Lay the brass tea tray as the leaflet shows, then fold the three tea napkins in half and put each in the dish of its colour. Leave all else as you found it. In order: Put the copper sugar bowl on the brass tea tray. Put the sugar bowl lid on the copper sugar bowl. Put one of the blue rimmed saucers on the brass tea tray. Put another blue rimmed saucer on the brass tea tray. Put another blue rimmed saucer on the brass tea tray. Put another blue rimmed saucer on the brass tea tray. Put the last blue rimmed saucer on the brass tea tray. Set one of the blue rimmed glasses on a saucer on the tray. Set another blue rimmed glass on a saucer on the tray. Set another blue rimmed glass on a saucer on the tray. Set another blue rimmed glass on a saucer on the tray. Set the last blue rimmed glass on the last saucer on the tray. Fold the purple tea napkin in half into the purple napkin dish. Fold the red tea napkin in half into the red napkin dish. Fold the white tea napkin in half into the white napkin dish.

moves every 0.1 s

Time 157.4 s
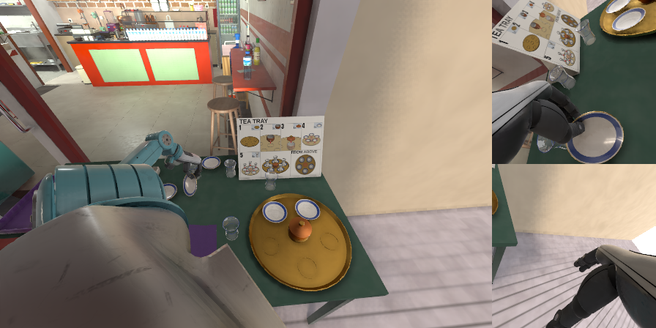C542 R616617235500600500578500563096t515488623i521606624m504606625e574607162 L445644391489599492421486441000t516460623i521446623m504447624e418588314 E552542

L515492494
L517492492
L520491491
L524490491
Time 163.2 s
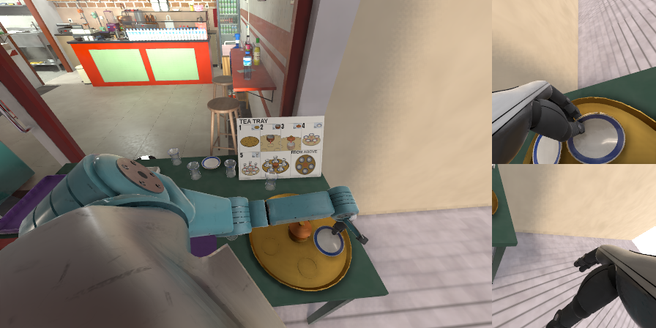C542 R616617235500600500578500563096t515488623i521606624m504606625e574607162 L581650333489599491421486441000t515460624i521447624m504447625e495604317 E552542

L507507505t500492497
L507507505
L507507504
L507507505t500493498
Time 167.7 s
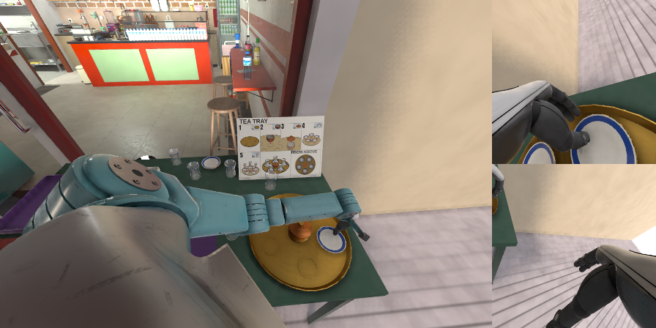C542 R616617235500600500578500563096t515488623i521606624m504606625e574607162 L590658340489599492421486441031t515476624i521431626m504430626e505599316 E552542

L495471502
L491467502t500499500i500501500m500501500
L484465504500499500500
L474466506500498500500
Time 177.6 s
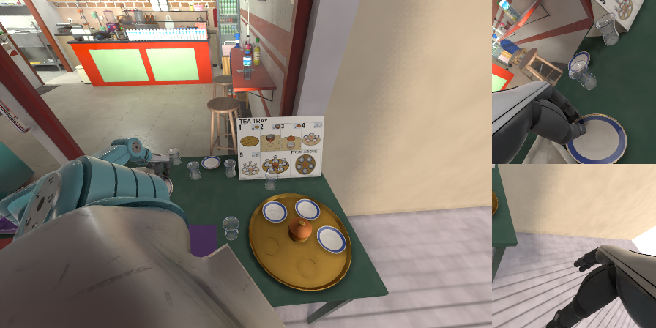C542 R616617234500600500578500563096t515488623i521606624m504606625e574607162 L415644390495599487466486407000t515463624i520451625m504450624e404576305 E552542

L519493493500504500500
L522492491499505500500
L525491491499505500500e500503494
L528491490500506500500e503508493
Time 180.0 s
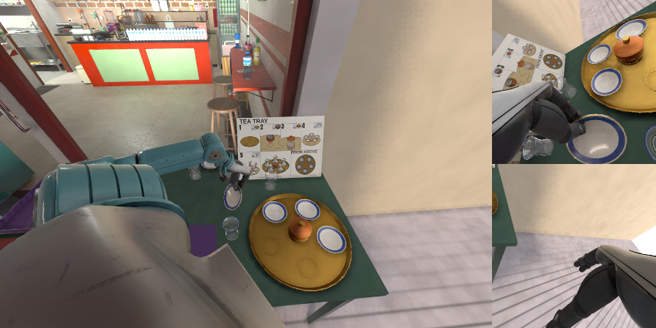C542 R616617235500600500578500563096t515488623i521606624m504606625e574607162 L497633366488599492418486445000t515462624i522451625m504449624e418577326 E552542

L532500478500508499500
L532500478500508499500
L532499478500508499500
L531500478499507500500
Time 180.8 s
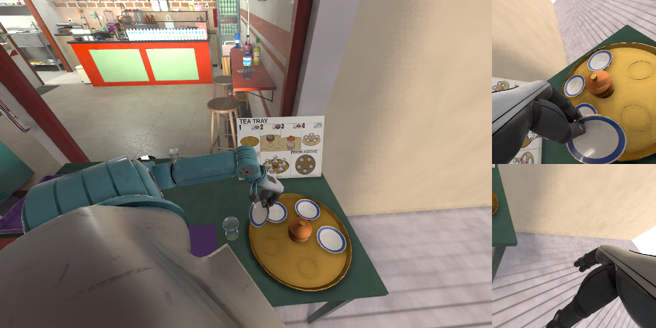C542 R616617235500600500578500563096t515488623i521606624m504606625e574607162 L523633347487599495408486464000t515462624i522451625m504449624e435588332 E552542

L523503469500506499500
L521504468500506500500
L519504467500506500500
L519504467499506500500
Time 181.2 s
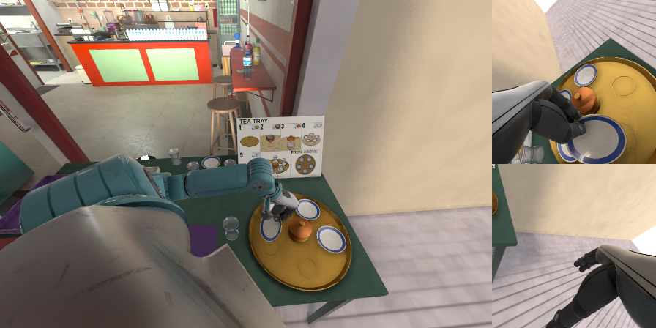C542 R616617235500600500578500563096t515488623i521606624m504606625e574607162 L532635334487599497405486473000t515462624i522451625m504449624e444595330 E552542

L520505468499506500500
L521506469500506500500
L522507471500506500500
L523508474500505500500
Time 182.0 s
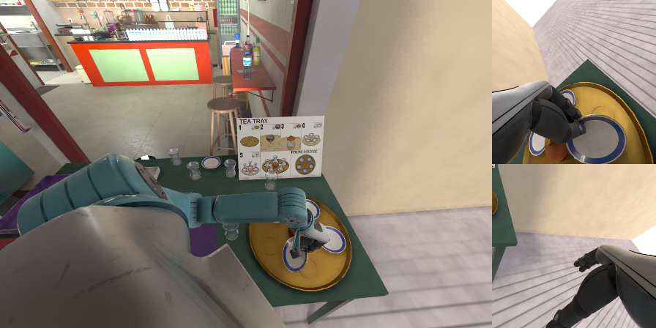C542 R616617235500600500578500563096t515488623i521606624m504606625e574607162 L550641314486599498402486486000t516462624i522450625m504449624e463606322 E552542

L514511490
L511511493
L508510496
L505509498
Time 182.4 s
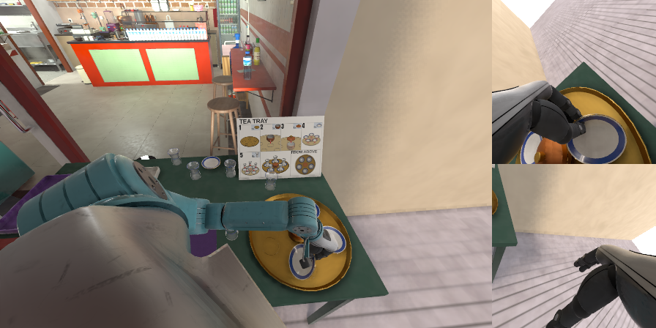C542 R616617235500600500578500563096t515488623i521606624m504606625e574607162 L555646311486599498402486488000t516462624i522450625m504449624e467608320 E552542

L504507499
hold
L501501500
hold
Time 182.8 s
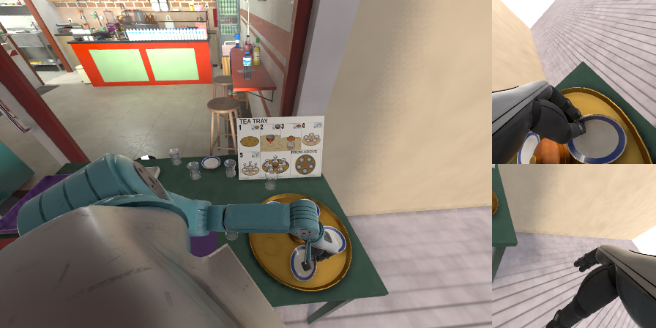C542 R616617235500600500578500563096t515488623i521606624m504606625e574607162 L556648310486599498402486488000t516462624i522450625m504449624e468608319 E552542

hold
L500503501t502487496m500502500
L501505502t502489496i498507497m500501500
L503507501
L506507500t502490496i499506497
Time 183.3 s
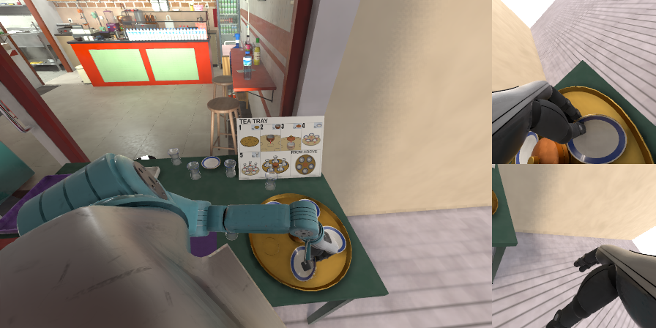C542 R616617235500600500578500563096t515488623i521606624m504606625e574607162 L556650311486599498402486488000t516462624i521450625m504448625e468608318 E552542

L508507500t502490497
L508507500t502491497i500506498
L507508500i499505498
L507509500
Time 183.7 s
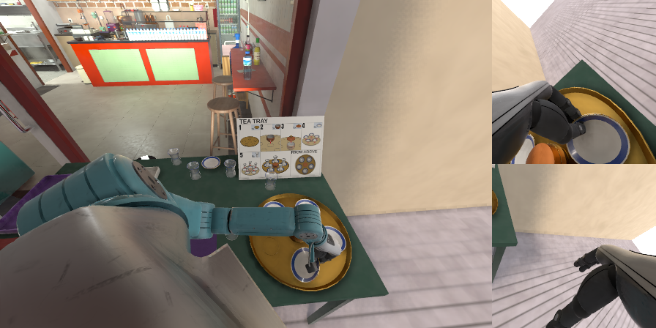C542 R616617235500600500578500563096t515488623i521606624m504606625e574607162 L559653311486599498402486488000t516462624i521450625m504448625e471609317 E552542

L507509500t502492497
L506509500
L506509500
L505510500
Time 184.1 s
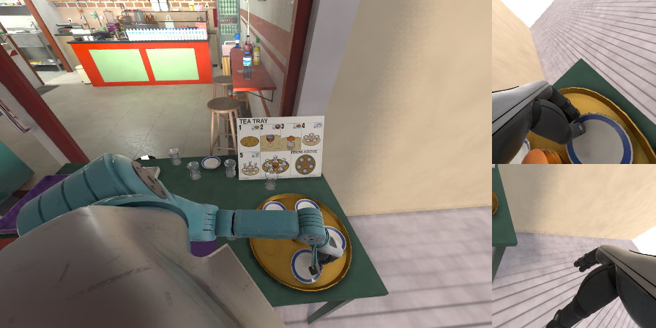C542 R616617235500600500578500563096t515488623i521606624m504606625e574607162 L562657311486599498402486488000t516462623i521449625m504448625e473609316 E552542

L505511500
L505510500
L504510500
L503509501t501493498
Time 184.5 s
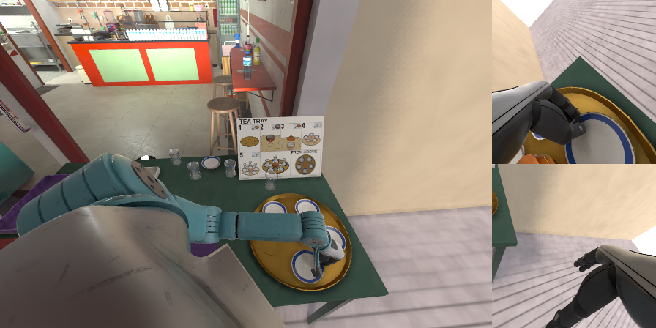C542 R616617235500600500578500563096t515488623i521606624m504606625e574607162 L564661311486599498402485488000t516462623i521447626m504447626e475610315 E552542

L502507501
L501506500
L501504500
hold
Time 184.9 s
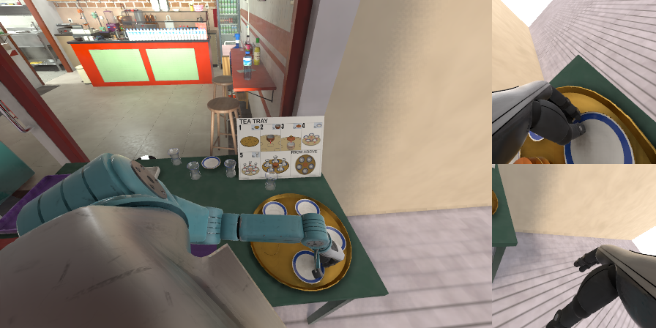C542 R616617235500600500578500563096t515488623i521606624m504606625e574607162 L565663311485599498402485488002t516462623i521444627m504446626e476610315 E552542

hold
L499502502
L498502503
L498503503t501494499i499511496m500505497
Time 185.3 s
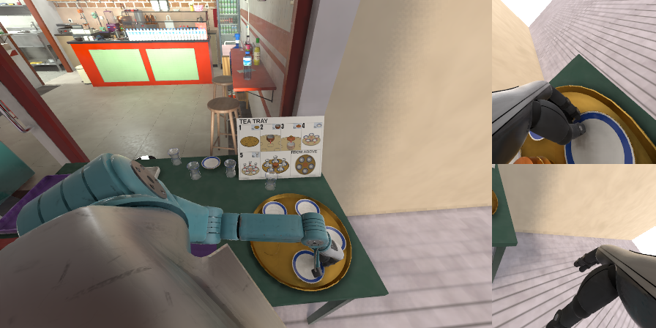C542 R616617235500600500578500563096t515488623i521606624m504606625e574607162 L565663312485599498402485488002t516462623i521444627m504446626e476610315 E552542

Lt501496499i499509497m500504498
L499503501t500499500i500503499m500501499
Lt500501500i500500499m501500500
Lt500502500i500499500m500499500
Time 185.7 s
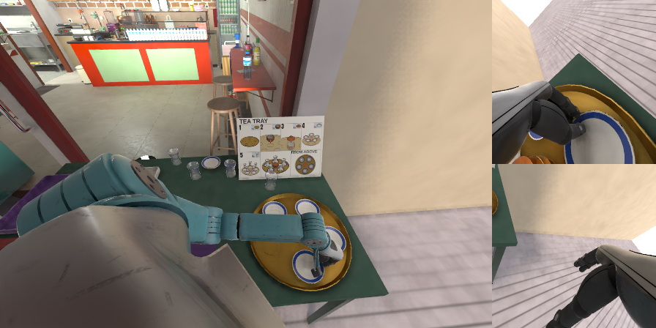C542 R616617235500600500578500563096t515488623i521606624m504606625e574607162 L565663312485599498402485488004t516462623i521442627m504445627e476610315 E552542

Lt500503500m500498500
Lt500504500i500499499m500498499
Li500500499m500498499
L500500500
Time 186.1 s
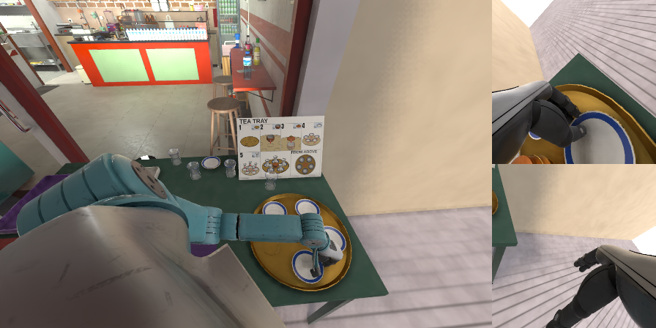C542 R616617235500600500578500563096t515488623i521606624m504606625e574607162 L565664312486599498402486488009t516465623i521441626m504442626e476610315 E552542

Lt500504501i499497500m500497500
Lt500507501i500493500m500492500
Lt499507501i500494499m500494499
Lt499504500i500497499
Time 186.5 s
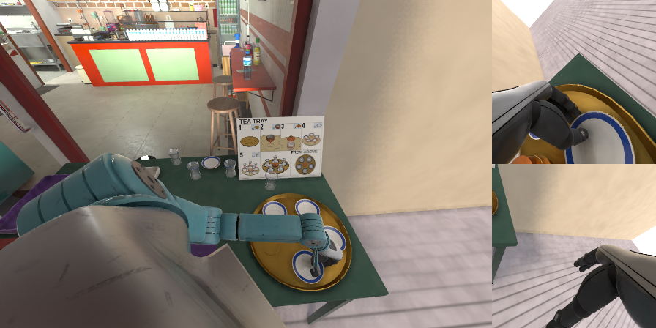C542 R616617235500600500578500563096t515488623i521606624m504606625e574607162 L565664312486599498402486488021t515472624i521435626m504436626e476610315 E552542

Li500499499m500498499
Lt500503500i500496500m500495500
hold
hold
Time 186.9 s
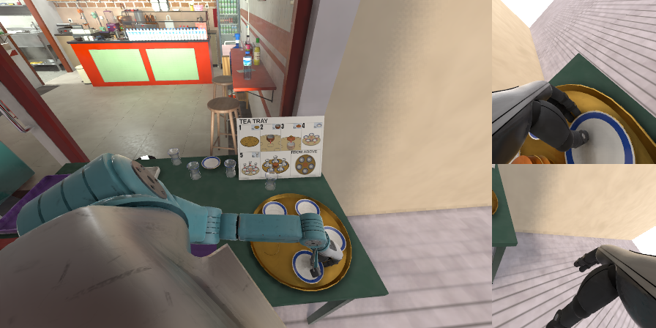C542 R616617235500600500578500563096t515488623i521606624m504606625e574607162 L565664312486599498402486488028t515474624i521432625m504431625e476610315 E552542

hold
hold
L501495500t500501500i500499500
L502489500
L500484502500499500500
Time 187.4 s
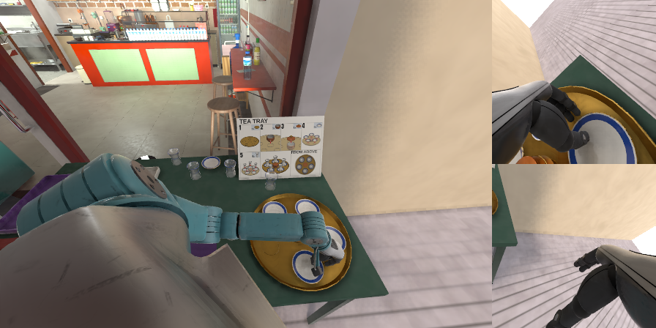C542 R616617235500600500578500563096t515488623i521606624m504606625e574607162 L565661312486599498402486488030t515475624i521430625m504431625e476610315 E552542

L497480503500498500500
L494476504500496500500
L491472505500495500500i500501500
L488469506500494500500
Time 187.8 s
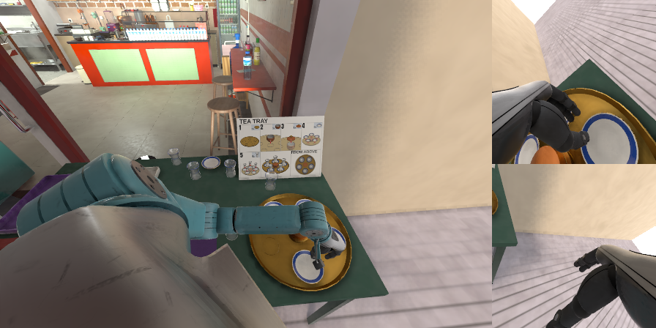C542 R616617235500600500578500563096t515488623i521606624m504606625e574607162 L562650314487599498403486482030t515475624i521431625m504431625e474609317 E552542

L485467508500492500500
L479468515500489500500
L472473522501486499500
L466482528502483498500
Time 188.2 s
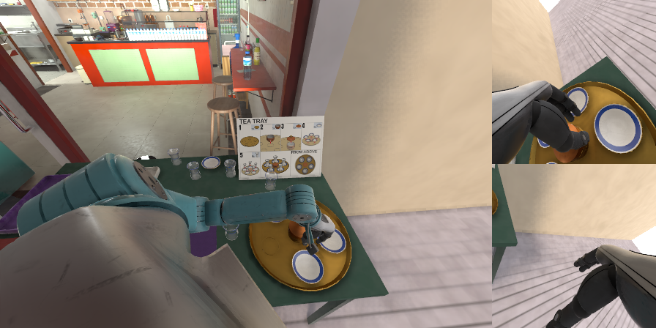C542 R616617235500600500578500563096t515488623i521606624m504606625e574607162 L552638321489599496407488465029t515475624i521431625m504431625e467607320 E552542

L463489532502482497500
L462493533502482497500
L462493533502482497500
L462493533502481497500
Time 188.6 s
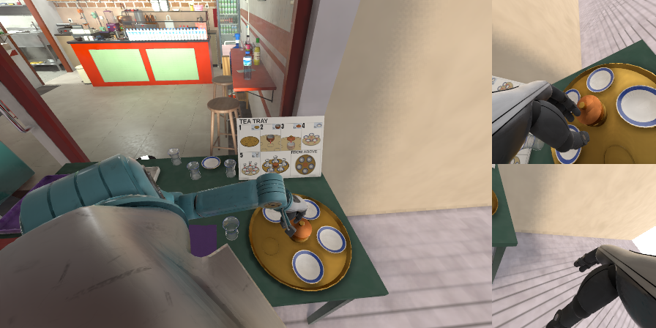C542 R616617235500600500578500563096t515488623i521606624m504606625e574607162 L537634334495600497419494442029t515475624i521431625m504431625e451604321 E552542

L462493533503481497500
L462494533503482497500
L462495534503482498500
L462496535503482498500
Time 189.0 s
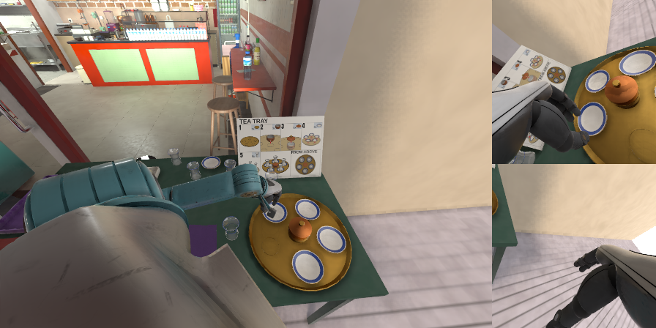C542 R616617235500600500578500563096t515488623i521606624m504606625e574607162 L521632348499600500437499422029t515475624i521431625m504431625e436599320 E552542

L464497535503483498500
L464499535504484499500
L464500536504484499500
L464501536504484499500
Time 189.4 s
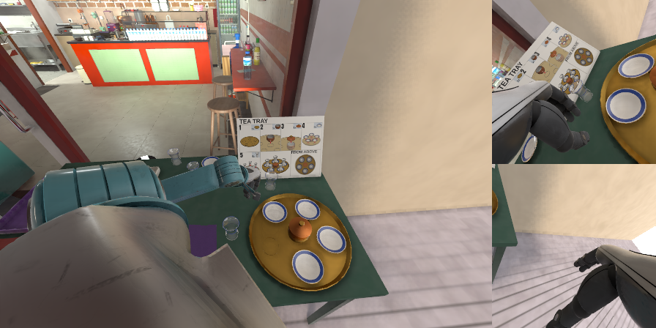C542 R616617235500600500578500563096t515488623i521606624m504606625e574607162 L506631363502600505457505410029t515475624i521431625m504431625e426595316 E552542

L464501536504483500500e487494492
L464501536504483500500e490495493
L464500536504484499500e492498494
L464501536504484499500e495500494
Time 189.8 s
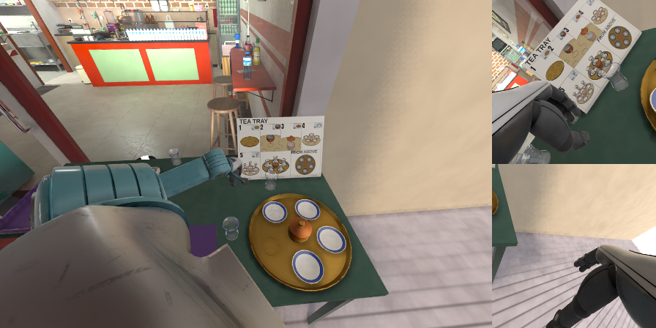C542 R616617235500600500578500563096t515488623i521606624m504606625e574607162 L491632378501599510479510403029t515475624i521431625m504431625e421593313 E552542

L464500536504484499500e498501496
L464501536504483500500e501501498
L465503536504484500500e503502500
L469504538504485499500e506502505
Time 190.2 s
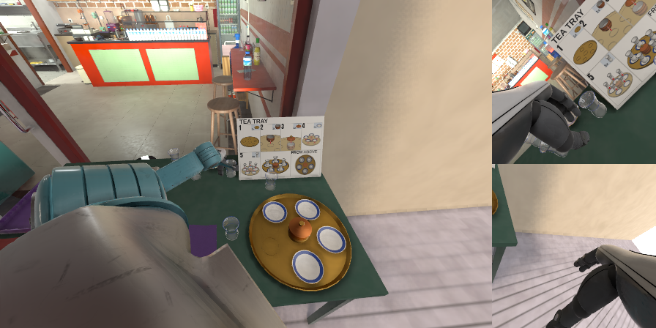C542 R616617235500600500578500563096t515488623i521606624m504606625e574607162 L476633393499599515502515401029t515475624i521431625m504431625e421593312 E552542

L472506540504487499500
L475508543503488500500
L478510545502490501500
L480512545502491501500
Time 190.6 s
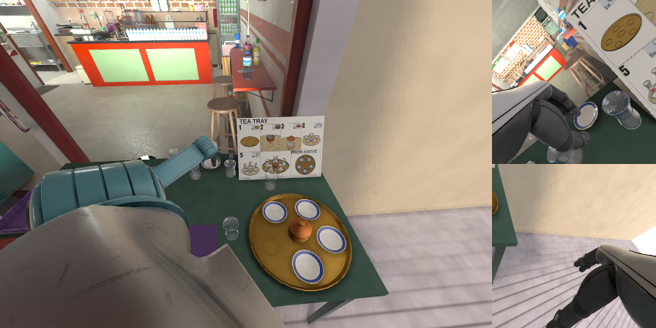C542 R616617235500600500578500563096t515488623i521606624m504606625e574607162 L465636411497598518518518403029t515475624i521431625m504431625e426594318 E552542

L482513543502492501500
L484516537502493500500
L487520531502494500500
L491524522
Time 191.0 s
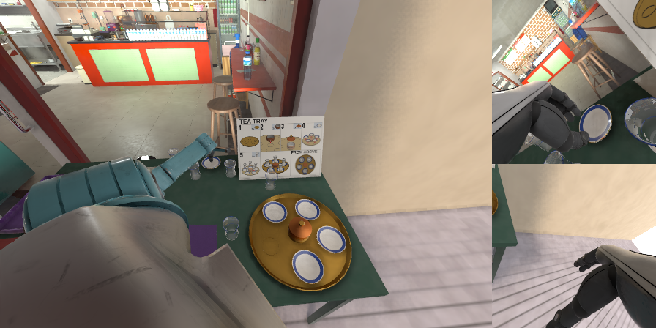C542 R616617235500600500578500563096t515488623i521606624m504606625e574607162 L458644425495598519528520406029t515475624i521431625m504431625e435594326 E552542

L495526514501498501500
L498526507
L500523504
L500518503
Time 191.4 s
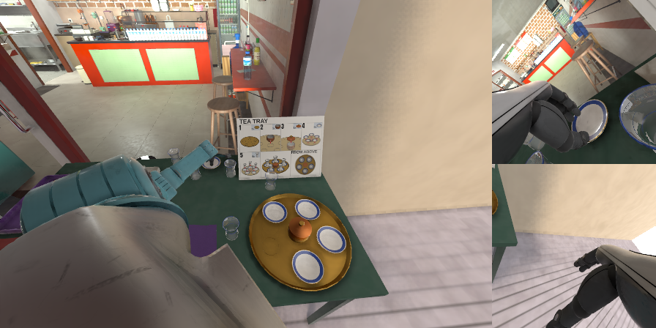C542 R616617235500600500578500563096t515488623i521606624m504606625e574607162 L457654429494598519528520406029t515475624i521431625m504431625e442595329 E552542

L500513502
L500508501
hold
hold
hold
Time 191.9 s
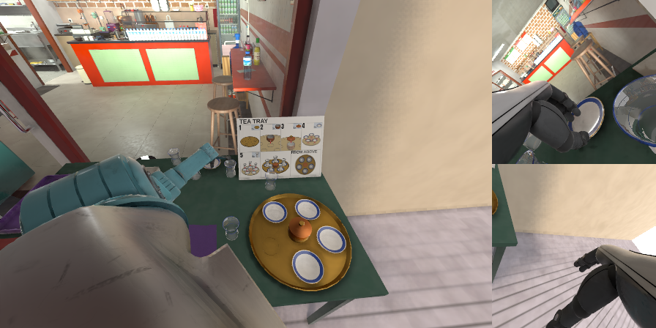C542 R616617235500600500578500563096t515488623i521606624m504606625e574607162 L457657429494598520528521406029t515475624i521431625m504431625e444596329 E552542

L500504500
L500509500
L500512500
L501512500
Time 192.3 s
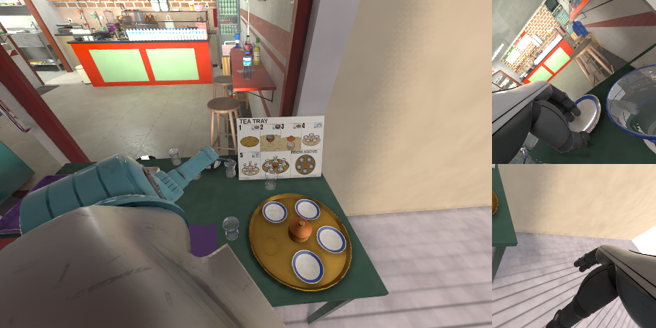C542 R616617235500600500578500563096t515488623i521606624m504606625e574607162 L457660429494598520528521406029t515475624i521431625m504431625e446596330 E552542

L500512499
L500511499
L500509500
L501507500
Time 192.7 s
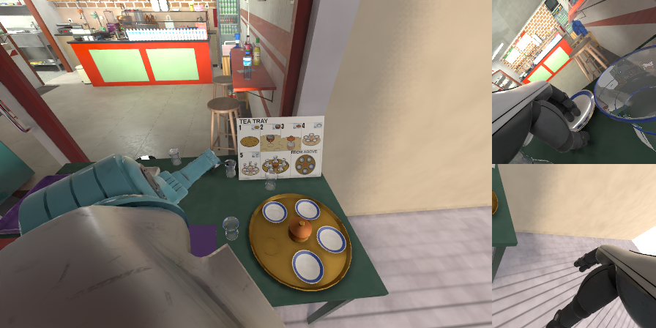C542 R616617235500600500578500563096t515488623i521606624m504606625e574607162 L457665429494598520528520406029t515475624i521431625m504431625e449597330 E552542

L500504500
hold
hold
Lt500498500i500503500m500503500
Lt500496500i500505500m500505500
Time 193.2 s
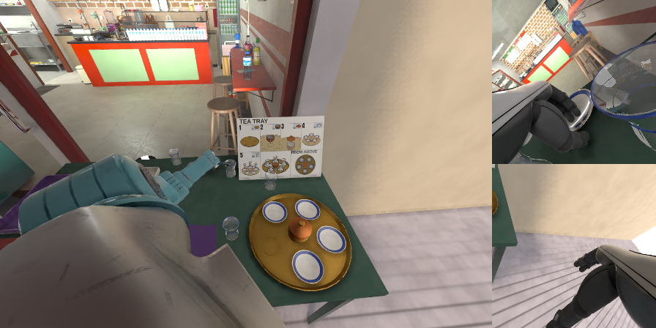C542 R616617235500600500578500563096t515488623i521606624m504606625e574607162 L457665429494598520528520406028t515475624i521432625m504432625e449597330 E552542

L500501501i500505500
Lt500496500i500505500m500505500
L500501500t500497500i500505500m501500500
Lt500497500i500505500
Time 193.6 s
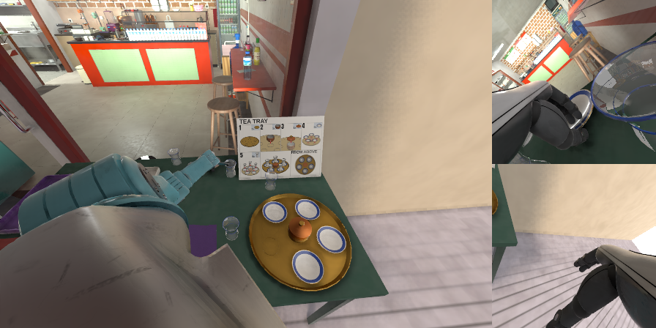C542 R616617235500600500578500563096t515488623i521606624m504606625e574607162 L457665429494598520528521406018t515470624i521439626m504435625e450597331 E552542

Lt500497501i500506500m500499500
Lt500497500i500501500
Lt500496500
Lt500495500
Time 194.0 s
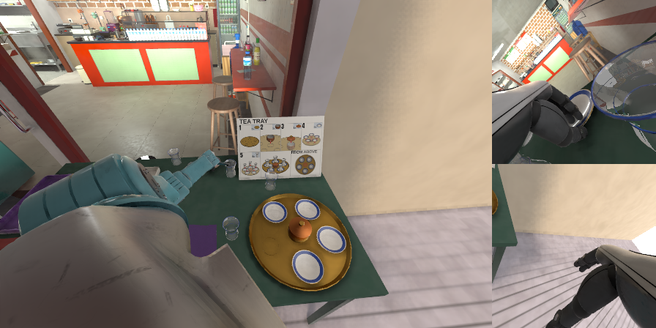C542 R616617235500600500578500563096t515488623i521606624m504606625e574607162 L457665429494598520528521406015t516467624i521440626m504435626e450597331 E552542

hold
Lt500496500
Lt500497499i500504499m500502499
Lt500494498i500507498m500504499
Lt500495498
Lt500494498i499507498
Lt500492498i499507498
Lt500491497i499507498
Lt501490497i500507498m500503499
hold
Lt501488496i500509497m501504499
hold
Lt501486495i499510496
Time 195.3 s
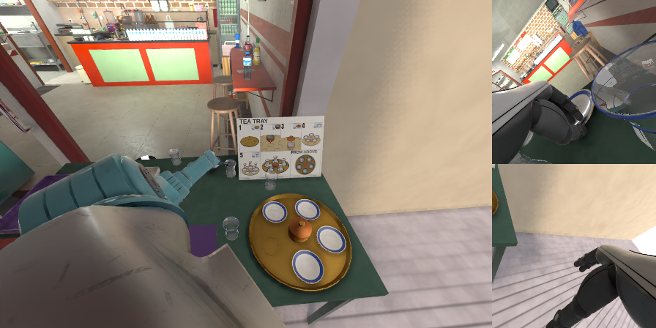C542 R616617235500600500578500563096t515488623i521606624m504606625e574607162 L457665429493598520528521406010t516464624i521441626m505437625e450597330 E552542

hold
Lt501484494i499511496m500504499
hold
L500500500
L500499499
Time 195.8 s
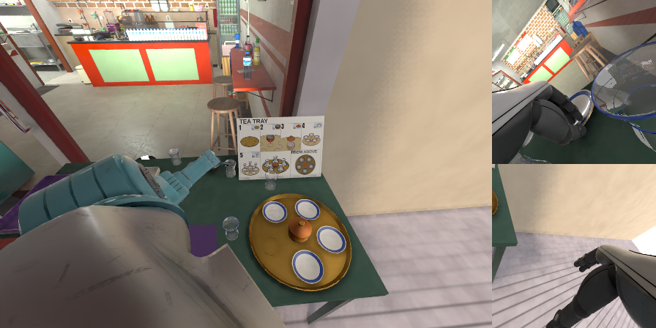C542 R616617235500600500578500563096t515488623i521606624m504606625e574607162 L457665429493598520528521406009t515464624i521441625m505437625e450597330 E552542

L500497499
L500495500
L500493500
L499492500t502487495
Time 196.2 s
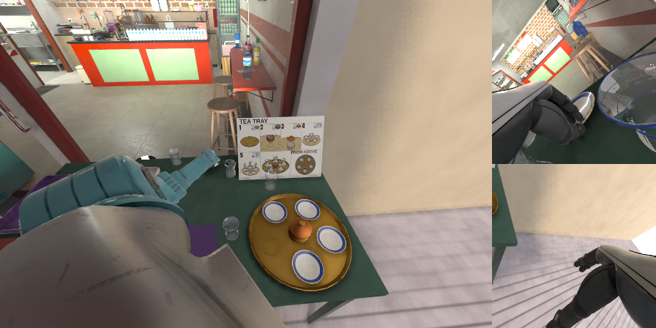C542 R616617235500600500578500563096t515488623i521606624m504606625e574607162 L457662429494598520528521406006t515461623i521442625m505438625e448597330 E552542

L499491501e491496501
L500490502e492495502
L500490502e495496502
L500490502t502491497i499511496
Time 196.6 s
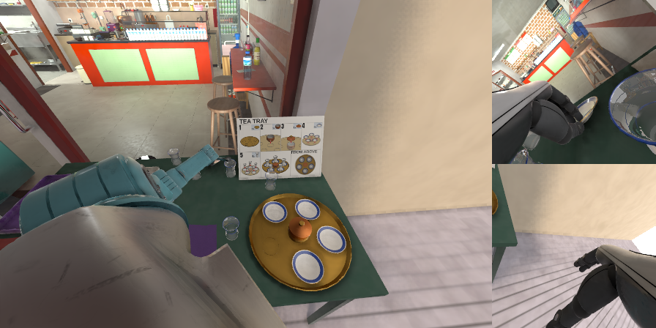C542 R616617235500600500578500563096t515488623i521606624m504606625e574607162 L457658429494598520528521406002t515458622i521443625m505439625e445595330 E552542

L499490503
L499490503
L499490504
L499490504i500510496m500502499
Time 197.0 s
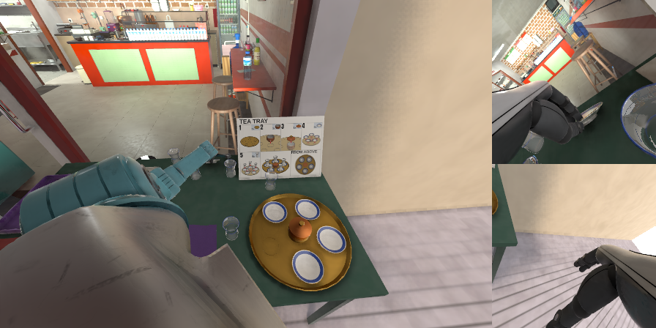C542 R616617235500600500578500563096t515488623i521606624m504606625e574607162 L456654431494598520528521406001t515458622i520444625m505440624e444594331 E552542

L499490505
L499491504
L498490504
L499490504
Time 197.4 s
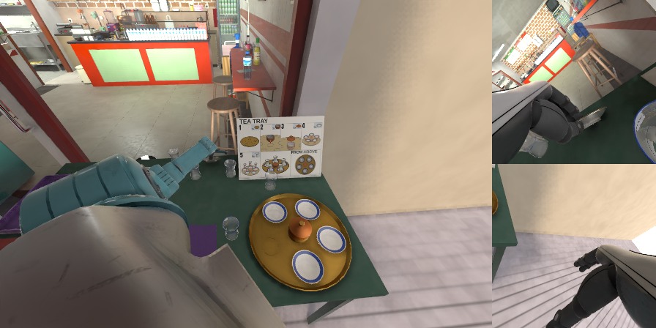C542 R616617235500600500578500563096t515488623i521606624m504606625e574607162 L456650433494598520528521406000t515457622i521445625m505441624e443593332 E552542

L499490503
L500490502
L499491501
L500493501
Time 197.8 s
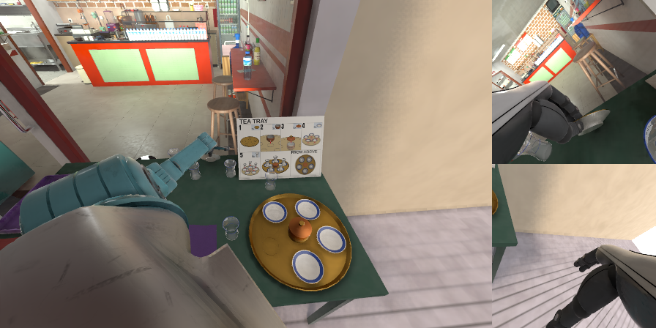C542 R616617235500600500578500563096t515488623i521606624m504606625e574607162 L456647433494598520528521406000t515457622i521445625m505441624e442591333 E552542

L500495501m500503499
hold
L500499500
hold
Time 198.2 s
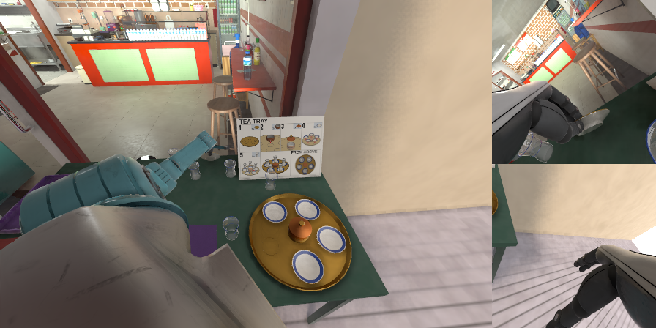C542 R616617235500600500578500563096t515488623i521606624m504606625e574607162 L456646434494598520528521406000t515457622i521445625m505441624e442591333 E552542

hold
L500496499
L500492498
L500488497t502494498i499510496m500503498
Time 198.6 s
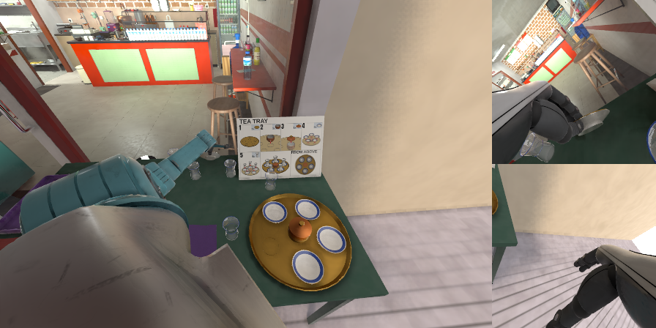C542 R616617235500600500578500563096t515488623i521606624m504606625e574607162 L456644433494598520528521406000t515457622i521445625m505441624e441591332 E552542

L501486497
L501483496
L502481495
L502480492
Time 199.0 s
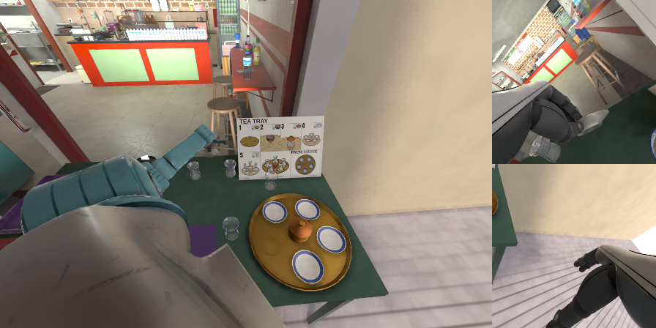C542 R616617235500600500578500563096t515488623i521606624m504606625e574607162 L456636431494598520528521406000t515457622i520445625m505442623e437590331 E552542

L503479489
L505482483e484498492
L507486477e484500489
L509490472
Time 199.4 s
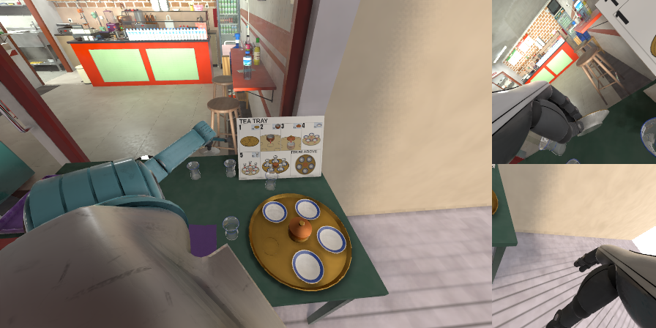C542 R616617234500600500578500563096t515488623i521606624m504606625e574607162 L459629423494598520528521406000t515457622i520445625m505442623e431589328 E552542

L510493470
L511495469
L511496469t502495499
L512497470
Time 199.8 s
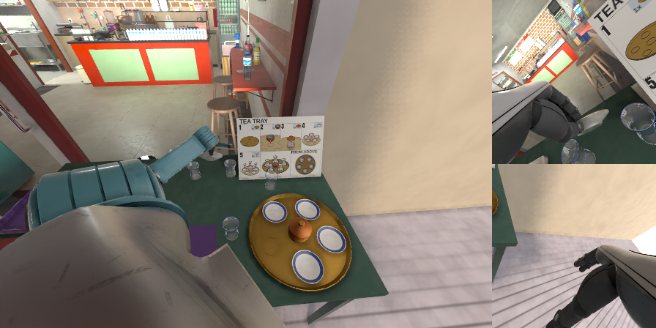C542 R616617235500600500578500563096t515488623i521606624m504606625e574607162 L463627410494598520528521406000t515458622i520445624m505442623e428592321 E552542

L514498471500501500500
L518500472500503500500e497505489
L520502474499503500500t502493498e498504491
L521503475499503500500e501505493
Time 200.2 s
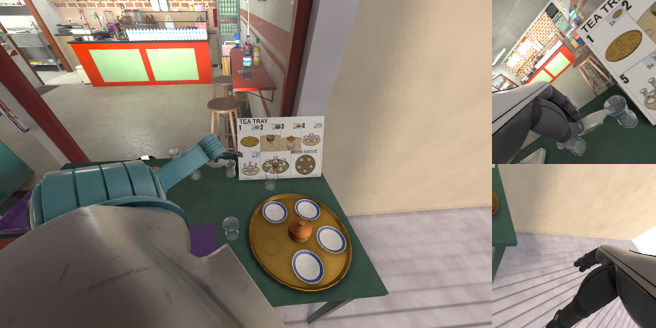C542 R616617235500600500578500563096t515488623i521606624m504606625e574607162 L471628399495598520525521405000t515458623i520446624m505442623e427595316 E552542

L522504476500504500500
L523504477500504500500
L523504477499504500500
L523504476499504499500
